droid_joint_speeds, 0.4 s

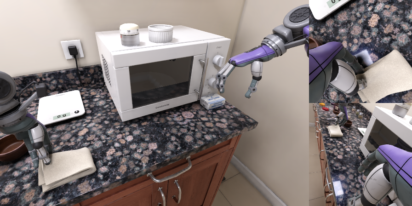R joints 141 81 -105 73 -46 87 129, 446 -430 172, -15 23 -96, 63 77 9, 59, tips 15 9 124, 21 84 125, 4 84 126, -13 84 122. L joints 110 32 -81 81 84 -90 55, 534 109 46, -57 -12 -81, -81 -5 58, 2, tips 16 -41 123, 21 -58 125, 4 -58 124, -12 -54 122. Torso joints 421. Camera 170 -37 411, 75 -35 -56, -42 -91 0

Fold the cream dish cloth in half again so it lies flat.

[0.01, 0.00, 0.01, 0.00, 0.00, 0.01, 0.01, 0.38, 0.000, 0.000, 0.000, 0.000, 0.000, 0.000, 0.000, 0.000, 0.000, 0.000, 0.000, 0.000, 0.05, -0.02, -0.05, -0.07, 0.13, -0.06, -0.02, 1.00, 0.000, 0.000, 0.000, -0.001, 0.003, 0.000, -0.001, 0.003, 0.000, 0.000, 0.002, 0.000, -0.003]
